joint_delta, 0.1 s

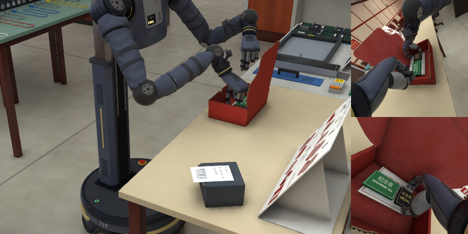R joints 37 16 -58 105 8 -90 58, 519 -16 847, 2 0 -100, 100 2 2, 58, tips 14 7 124, 24 79 125, 6 79 125, -10 43 56, -22 42 51. L joints 17 33 -9 118 70 -84 -30, 461 167 930, 8 -16 -98, -43 88 -18, 0, tips 15 -47 122, 24 -49 125, 6 -47 124, -10 -43 56, -22 -42 51. Torso joints 700. Base. Camera 1098 -1535 1624, -44 77 -46, 87 50 1

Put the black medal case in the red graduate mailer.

R513510521554522445489508t501499500i500507500m500507500r500498506l501498505 L499500500501499501500500t504473484i494516492m498513491r500500500l501501501 B500500500
